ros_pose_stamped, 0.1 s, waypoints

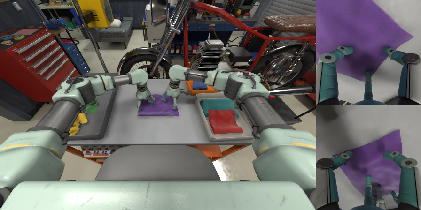R 568 -95 919, 0 1 -100, -65 76 1, 81, tips 0 -49 146, 42 25 147, -42 25 147. L 567 93 896, 0 0 -100, -90 44 0, 81, tips 0 48 147, 42 -24 147, -42 -24 147. Base. Head 0 52. Camera 102 0 1485, 61 0 -79, 0 -100 0
right_pose: {position: {x: 0.5684, y: -0.0948, z: 0.9192}, orientation: {x: 0.345, y: -0.939, z: -0.003, w: 0.000}}
right_gripper: {position: 0.0814}
right_thumb: {thumb_x: 0.0000, thumb_y: -0.0485, thumb_z: 0.1465}
right_index: {index_x: 0.0420, index_y: 0.0247, index_z: 0.1466}
right_middle: {middle_x: -0.0421, middle_y: 0.0247, middle_z: 0.1465}
left_pose: {position: {x: 0.5672, y: 0.0929, z: 0.8961}, orientation: {x: -0.529, y: 0.849, z: 0.000, w: 0.002}}
left_gripper: {position: 0.0813}
left_thumb: {thumb_x: 0.0000, thumb_y: 0.0484, thumb_z: 0.1466}
left_index: {index_x: 0.0422, index_y: -0.0245, index_z: 0.1466}
left_middle: {middle_x: -0.0423, middle_y: -0.0244, middle_z: 0.1465}
base: {forward: 0.0000, left: 0.0000, turn_left: 0.000}
head: {pan: 0.000, tilt: 0.907}

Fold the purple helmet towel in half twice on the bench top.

right_pose: {position: {x: 0.5683, y: -0.0907, z: 0.9159}, orientation: {x: 0.413, y: -0.911, z: -0.003, w: 0.000}}
right_gripper: {position: 0.0813}
right_thumb: {thumb_x: 0.0000, thumb_y: -0.0486, thumb_z: 0.1465}
right_index: {index_x: 0.0416, index_y: 0.0246, index_z: 0.1466}
right_middle: {middle_x: -0.0415, middle_y: 0.0241, middle_z: 0.1472}
left_pose: {position: {x: 0.5669, y: 0.0932, z: 0.8938}, orientation: {x: -0.530, y: 0.848, z: 0.000, w: 0.001}}
left_gripper: {position: 0.0819}
left_thumb: {thumb_x: 0.0000, thumb_y: 0.0485, thumb_z: 0.1466}
left_index: {index_x: 0.0426, index_y: -0.0253, index_z: 0.1472}
left_middle: {middle_x: -0.0413, middle_y: -0.0250, middle_z: 0.1466}
base: {forward: -0.0003, left: 0.0009, turn_left: 0.000}
head: {pan: -0.001, tilt: 0.907}
